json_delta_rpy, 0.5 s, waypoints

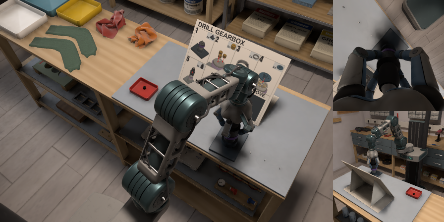R 619 -70 131, 0 0 -100, -4 100 0, 52, tips 0 -35 158, 35 0 157, 0 36 157, -36 0 157. Camera 13 -276 1063, 46 39 -80, 59 -81 -6

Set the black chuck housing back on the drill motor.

{"arm": {"position": {"x": 0.3, "y": 1.4, "z": -0.3}, "rotation": {"roll": -0.5, "pitch": 0.0, "yaw": -64.6}, "grip": 0.23, "thumb": {"thumb_x": 0.0, "thumb_y": 16.7, "thumb_z": -5.9}, "index": {"index_x": -22.5, "index_y": 0.0, "index_z": -8.9}, "middle": {"middle_x": 0.0, "middle_y": -23.6, "middle_z": -9.0}, "ring": {"ring_x": 22.8, "ring_y": 0.0, "ring_z": -8.9}}}
